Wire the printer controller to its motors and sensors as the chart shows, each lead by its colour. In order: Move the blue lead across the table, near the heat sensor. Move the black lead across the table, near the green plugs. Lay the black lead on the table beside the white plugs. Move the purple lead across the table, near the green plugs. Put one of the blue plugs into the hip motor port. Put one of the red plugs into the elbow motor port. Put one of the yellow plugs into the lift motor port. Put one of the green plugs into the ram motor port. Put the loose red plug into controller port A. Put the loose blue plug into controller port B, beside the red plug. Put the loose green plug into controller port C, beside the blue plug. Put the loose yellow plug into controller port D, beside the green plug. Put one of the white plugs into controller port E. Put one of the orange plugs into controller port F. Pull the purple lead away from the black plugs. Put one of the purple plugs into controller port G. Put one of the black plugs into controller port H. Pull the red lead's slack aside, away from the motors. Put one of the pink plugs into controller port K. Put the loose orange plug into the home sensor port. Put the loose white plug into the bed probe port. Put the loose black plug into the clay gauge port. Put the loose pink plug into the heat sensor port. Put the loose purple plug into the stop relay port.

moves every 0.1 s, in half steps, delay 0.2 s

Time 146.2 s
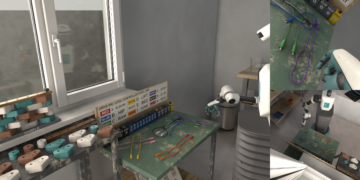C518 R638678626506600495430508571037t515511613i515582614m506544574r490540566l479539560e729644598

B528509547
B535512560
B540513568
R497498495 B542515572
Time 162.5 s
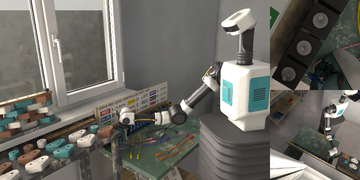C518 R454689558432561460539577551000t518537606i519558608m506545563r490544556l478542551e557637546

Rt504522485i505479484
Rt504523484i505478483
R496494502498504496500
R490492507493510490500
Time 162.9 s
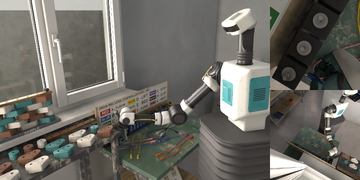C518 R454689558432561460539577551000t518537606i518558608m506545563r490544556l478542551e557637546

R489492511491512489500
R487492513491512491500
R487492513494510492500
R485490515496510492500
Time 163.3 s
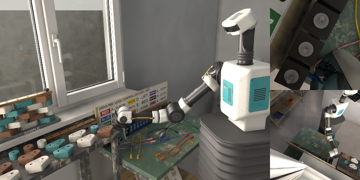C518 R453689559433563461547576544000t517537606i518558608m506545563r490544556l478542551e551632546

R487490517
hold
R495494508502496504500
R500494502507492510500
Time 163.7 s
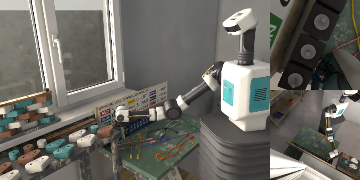C518 R452689560434565462552575540000t516538606i518558608m506545563r490544556l478542551e548628546

R506496500509488511500
R508496498511488511500
R508496498507490510500
Rt503522484i505478484
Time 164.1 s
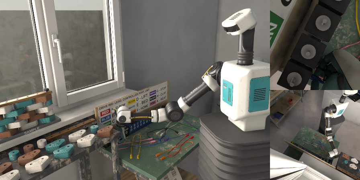C518 R452689560432563461544576547000t517537606i518558608m506545563r490544556l478542551e552633547

hold
hold
hold
hold
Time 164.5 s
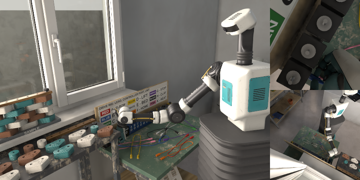C518 R453689560432562460541577549000t518537606i518558608m506545563r490544556l478542551e554635547

hold
hold
hold
hold
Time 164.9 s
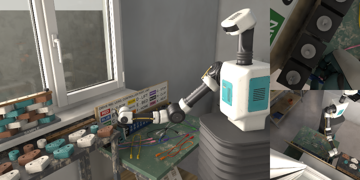C518 R453689560432562460541577549000t518537606i518558608m506545563r490544556l478542551e554635547

hold
hold
hold
hold
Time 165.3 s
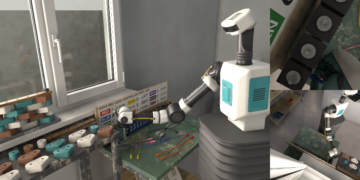C518 R453689560432562460541577549000t518537606i518558608m506545563r490544556l478542551e554635547

hold
R502496498
hold
hold
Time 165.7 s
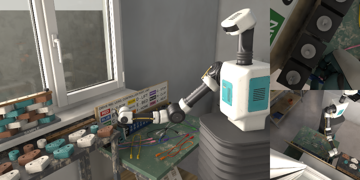C518 R453689560432562460541577549000t518537606i518558608m506545563r490544556l478542551e554635547

hold
Rt501519486i504480486
R504496498t501509495i502491495
R504494496t500499500i500501500
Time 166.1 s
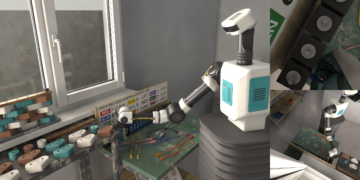C518 R453689560432562460541577549000t518537606i518558608m506545563r490544556l478542551e554634547

R504494496t500497500i499502500
Rt500495501i499504500
Rt500491501i499507499m500499504r500498503l501498502
Rt500493501i499507499m500498507r500499503l500499502
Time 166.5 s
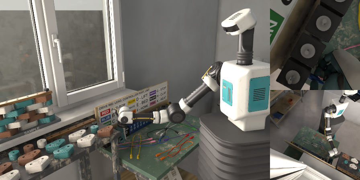C518 R453689559432562460541577549004t518535606i518561609m506545563r490544556l478542551e554635547

Rt500496499i500503499m500498507r500498506l500499504
Rm500500506r500499503l500499503
R504496500m500500504l501497504
Ri500499500m500500503r500500502l501498503
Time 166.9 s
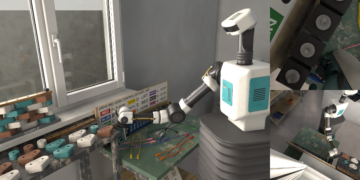C518 R453689559432562460541577549012t518528606i518566608m506543571r490541561l478540555e554635547

R508492502502500500500l501500504
R512488503m500500501r500500502
R522482507506494506500r500500502
R533478510515488511500
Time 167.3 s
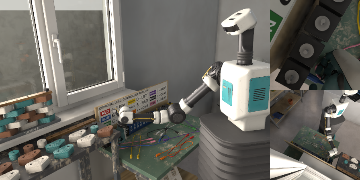C518 R454688560432562461541576549011t518528606i518566608m506543574r490541564l479539559e555636547

R545476511525478520500
R551476511536470528500r500499501
R553480511544464531500
R553482509546462531500
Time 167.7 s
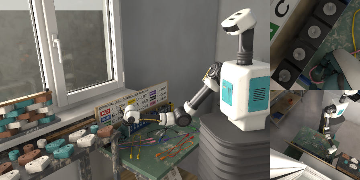C518 R461685562430560461525571565011t518528606i518566608m506543574r490541565l479539560e569645550

R553488509546462531500
R553492509546462531500
R555496509548462531500
R557498509548460529500
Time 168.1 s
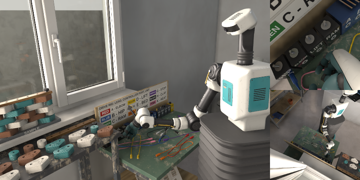C518 R472682564428557461492549587011t518528606i518566608m506543574r490540566l479539560e588653553

R557502507548458525500
R556504505548456523500
R552504503545456521500
R550504501541458517500
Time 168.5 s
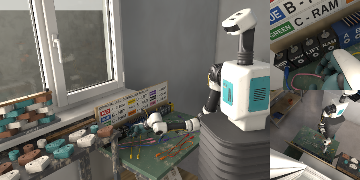C518 R482683566429558460461515591011t518528606i518566608m506543574r490540566l479539560e607654559

R542502499535464514500
R534502498529470510500
R522500499520478507500
R514500499512486503500
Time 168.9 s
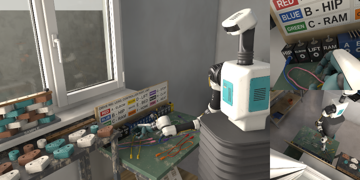C518 R491684566434562457439488578011t518528606i518566608m506543574r490540566l479539560e618651567

R508498500506492502500
hold
hold
hold
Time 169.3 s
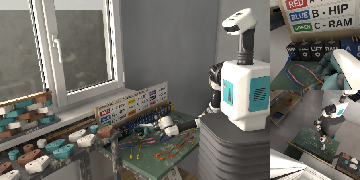C518 R493684566436563456434483573011t518528606i518566608m506543574r490540566l479539560e620650569

hold
hold
R498498498
R498498500
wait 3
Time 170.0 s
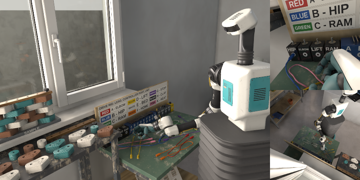C518 R493684566436563456434483573011t518528606i518566608m506543574r490540566l479539560e619650569

hold
R500494498504496502500
R500486498510490505500
R502478500521482509500
R504470498529474510500
R506466494537464514500
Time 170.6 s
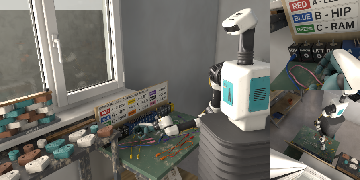C518 R493682567437564457430476567011t518528606i518566608m506543574r490540566l479539560e620649572

R509462487543454515500
R519468479551444515500
R528474470555436515500
R540484465557430512500
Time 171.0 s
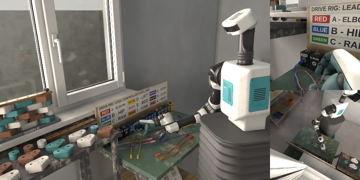C518 R496677565443571459418454534011t518528606i518566608m506543574r490540566l479539560e621643582

R554492463559424510500
R568506466559418506500
R582518473558414500500
R591528486554414497500
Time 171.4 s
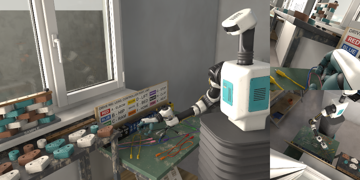C518 R506676559457583465421447471011t518528606i518566608m506543574r490540566l479539560e620632595

R598530500550418493500
R599532514545422489500
R596528524541428485500
R588522533537436484500
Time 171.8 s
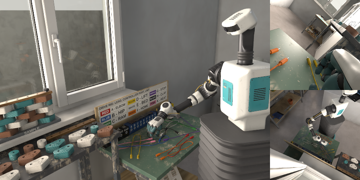C518 R526683559477595478452469418011t518528606i518566608m506543574r490540566l479539560e617619607

R578516535531444482500
R562510532523456485500
R544504527517468487500
R529500518511480491500
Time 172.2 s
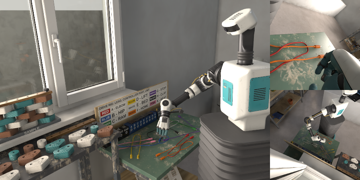C518 R542688566493600494485493401011t518528606i518566608m506543574r490540566l479539560e613609612

hold
R504498500
hold
hold
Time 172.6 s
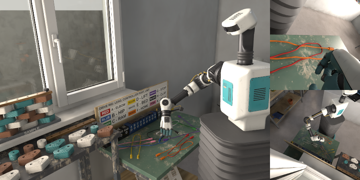C518 R546688569497600498494498400011t518528606i518566608m506543574r490540566l479539560e612606613

R504496498502494498500
R512496499504488498500
R522496501506476498500
R534494502508466496500
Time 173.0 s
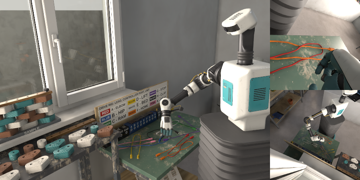C518 R547688569498600499498499400011t518528606i518566608m506543574r490540566l479539560e612607613

R546494503512454493500
R556492505513446491500
R564490506513440487500
R571490508511440485500
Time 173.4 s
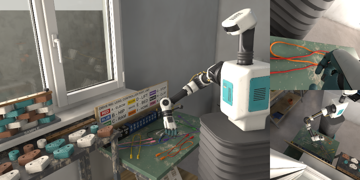C518 R556687570501600506527505404011t518528606i518566608m506543574r490540566l479539560e611606614

R575492509511440483500
R577492511511440481500
R575494513509442479500
R573498513509448479500
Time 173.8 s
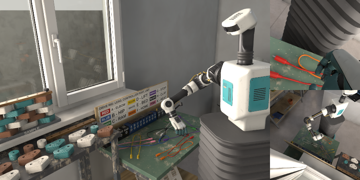C518 R570686573506599515564508423011t518528606i518566608m506543574r490540566l479539560e611607613

R565510514507458480500
R553518515507468484500
R535522512503482490500
R518518507502492494500
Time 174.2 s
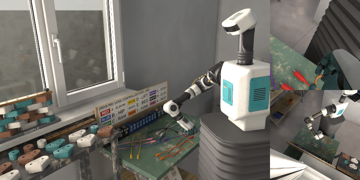C518 R583688576513597522584501446011t518528606i518566608m506543574r490540566l479539560e615614610

R506512502
hold
hold
hold
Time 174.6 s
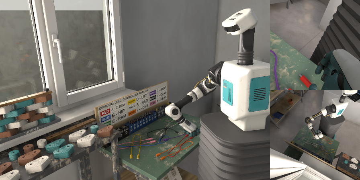C518 R586691577514596523586499449011t518528606i518566608m506543574r490540566l479539560e617617608

R502506502
R504516506500502500500
R506526508
R506528508
R504524504
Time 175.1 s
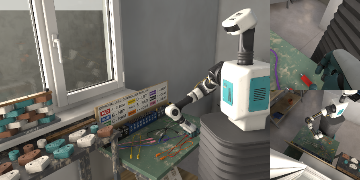C518 R586693578515596523586499449011t518528606i518566608m506543574r490540566l479539560e618618607

R502518502
hold
hold
Rt500500501
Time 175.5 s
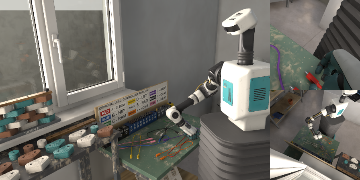C518 R587698579515596523586499449012t518528606i518566608m506543574r490540566l479539560e620621605

hold
hold
R500500500500502500500t500505500i501495500
R500502500i500495500
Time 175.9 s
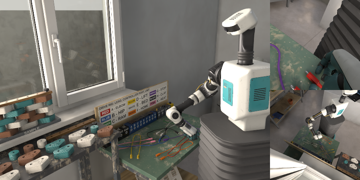C518 R587698579514596523586500449012t518528607i518566608m506543574r490540566l479539560e620621605

Ri500495500
R500502498t500503500i500495500
Ri500495500
Ri500495500
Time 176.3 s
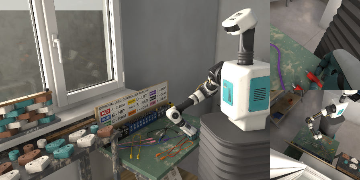C518 R587698579514596523586500448005t517532607i518561608m506543574r490540566l479539560e620620605

Rt501507496i502492496m500500499r500500499l500500499
Rt502517490i503484489m500500497r500500497l500500497
Rt503524485i505479484
Rt503518490i503482488m500500497r500500497l501500497
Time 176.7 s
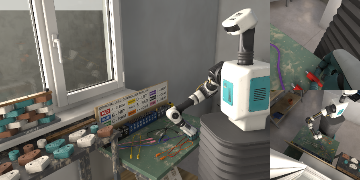C518 R587699579514596523585500448001t517534606i519557608m506543573r490540565l479539559e620621605

Rt503513493i502486491m500500497r500500497l501501498
Rt503508496i502490494m500500497l501501498
Rm500500497r500500497l500500498
Rm500500497l500500498
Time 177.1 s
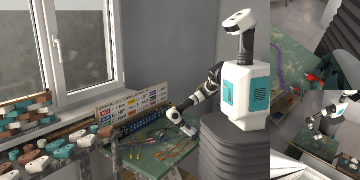C518 R587699579515596523585500448000t516535605i519557608m506543569r490540561l479540556e620621605

Rt502509496m500500497r500501497l500500498
hold
R498490498500498500500i499490494m500501497l500501498
R494478498500496500500
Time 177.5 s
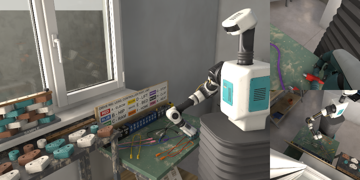C518 R587699579515596523585500448000t517535605i522557608m506543565r490541558l479540553e620621605

R482456495496490504500r499501499
R467438492492480506500
R447420487489466511500
R431410482485456515500t502509495m500501500r500501499l500501499
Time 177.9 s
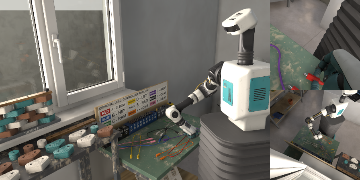C518 R585693579512597522588500452001t517535605i519557608m506544563r490541557l478541551e616616608

R421406479483450519500
R416408477483448521500t502511494i502488493r500501499
R412410477486450525500t503514493i503486491
R410414478488454529500t503516491i502484489
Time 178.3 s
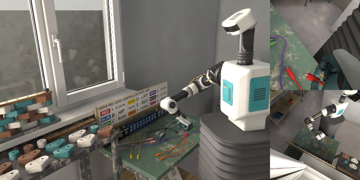C518 R571676575496599513598507480001t517535605i519557608m506545563r490542556l478542551e606609612

R408418476488458531500t504518489i501483488
R406422474488460533500t504520487i503481485
R400432474486462537500t504521487i505480485
R394442475486466539500
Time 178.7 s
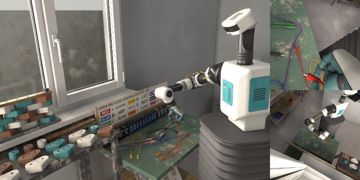C518 R552660571474597499596526510001t516535605i519556608m506545563r490543556l478542551e597606612

R386460473484468539500
R384482469484472537500
R382508467486476537500
R384530467488480537500
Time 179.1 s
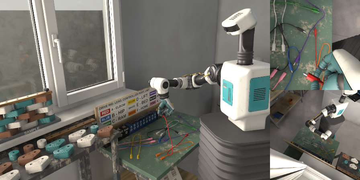C518 R530649565453586481582550527000t516536605i519556608m506545563r490543556l478542551e590612608

R392552467492484535500
R396568468498486532500
R402578472504488528500
R408582476506490526500
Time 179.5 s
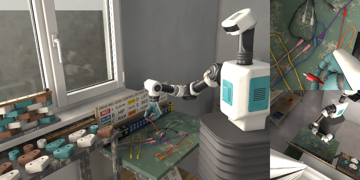C518 R506656559438572468564570533000t516536605i519556608m506545563r490543556l478542551e585628595

R415588479509490521500
R421586485511492515500
R433576492511492509500
R446560497508494507500
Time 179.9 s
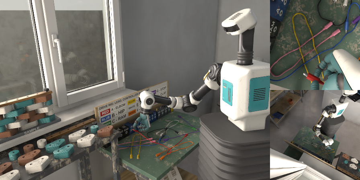C518 R487672554431563465549577541000t516536605i519556608m506545563r490543556l478542551e581639579

R464542504506496504500
R478524507504498502500
R493510508t504520488
Rt503516491i504483489m500500499r500501499
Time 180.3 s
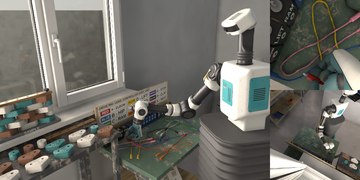C518 R477683554430562465545577546000t516536605i519556608m506545563r490543556l478542551e576641573

Rt502511494i503487492m500500498l500500499
R502498498t502508496i502490494
hold
Rm500500501l500500501
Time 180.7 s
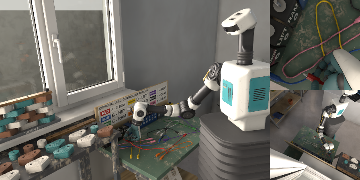C518 R476684555430562465544576547000t516535605i518556608m506545562r490543555l478542550e576641573

hold
hold
R493498508
R483498519498498500500
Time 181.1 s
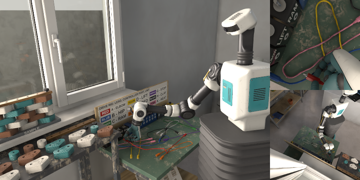C518 R476684555430562465544576547001t516535605i519556608m506545562r490544555l477542550e576641572

R472502530498496498500
R468506534
R468512534500498498500
R472516530500498500500
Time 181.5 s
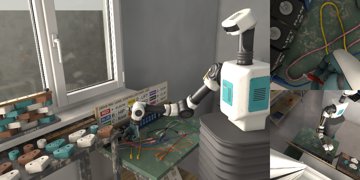C518 R472685559431562463544576547001t516535605i519556608m506545562r490544555l477542551e572638573

R475518524t501509495r500500501l501500500
R481516519
R487508513500500500500t501510495i502489493
R491502511t501509495i502490493
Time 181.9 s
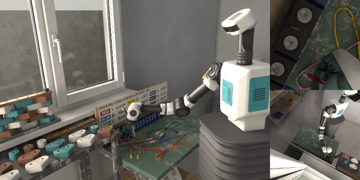C518 R466689565432563462544576547001t516535605i519556608m506545562r490543555l478542551e567636572

R491498509
R491496511
hold
R498496502
